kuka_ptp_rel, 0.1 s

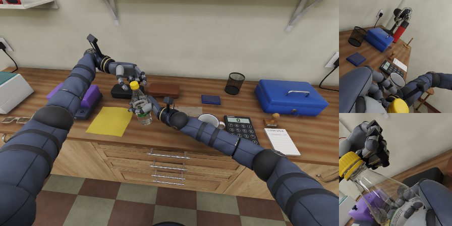R joints 53 9 -75 77 -142 3 -84, 561 219 939, -16 98 -15, 98 17 8, 11, tips 17 22 122, 22 53 121, 4 43 123, -12 50 119, -27 60 109. L joints 68 26 -34 40 120 -110 -5, 563 184 1049, -79 -53 -31, -56 83 0, 37, tips 15 -11 124, 15 -82 125, 6 -43 73, -10 -41 64, -22 -40 58. Torso joints 655. Camera 129 9 1367, 69 7 -72, 11 -99 0

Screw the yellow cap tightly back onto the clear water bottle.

R: GRIP(0.5)
L: GRIP(36.5)
L: SET_thumb({thumb_x 0.0, thumb_y 1.3, thumb_z 0.3})
L: SET_index({index_x 0.0, index_y -2.0, index_z 0.0})
L: SET_middle({middle_x 0.0, middle_y 0.1, middle_z 1.1})
